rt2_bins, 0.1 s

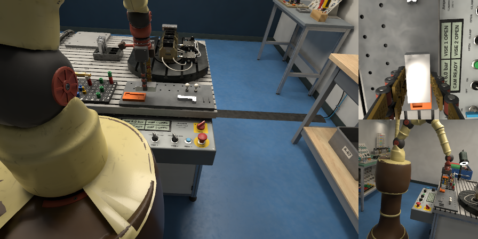R 546 -192 1001, -1 -2 -100, -97 23 0, 41. Base. Camera -250 -154 1505, 72 -18 -67, -21 -98 4

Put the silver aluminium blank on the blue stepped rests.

0 133 145 127 128 128 128 194 128 128 128
